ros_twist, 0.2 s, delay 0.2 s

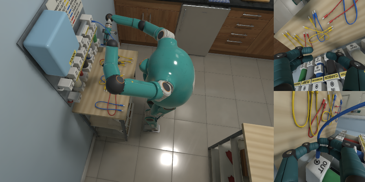R 529 -290 968, 3 82 -57, -16 57 81, 0, tips 0 -10 131, 12 5 133, -12 5 132. L 395 28 1132, 21 -15 -97, 58 82 0, 30, tips 0 25 129, 12 -23 130, -12 -23 131. Base. Camera 94 749 2109, 7 -48 -88, -99 -15 0

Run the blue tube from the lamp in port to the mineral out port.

right_twist: {linear: {x: 0.009, y: -0.001, z: 0.000}, angular: {x: 0.00, y: 0.00, z: 0.00}}
right_gripper: {position: 0.000}
right_thumb: {thumb_x: 0.000, thumb_y: 0.000, thumb_z: 0.000}
right_index: {index_x: 0.000, index_y: 0.000, index_z: 0.000}
right_middle: {middle_x: 0.000, middle_y: 0.000, middle_z: 0.000}
left_twist: {linear: {x: 0.000, y: 0.000, z: 0.000}, angular: {x: 0.00, y: 0.00, z: 0.00}}
left_gripper: {position: 0.031}
left_thumb: {thumb_x: 0.000, thumb_y: 0.000, thumb_z: 0.000}
left_index: {index_x: 0.000, index_y: 0.000, index_z: 0.000}
left_middle: {middle_x: 0.000, middle_y: 0.000, middle_z: 0.000}
cmd_vel: {linear: {x: 0.000, y: 0.000}, angular: {z: 0.00}}
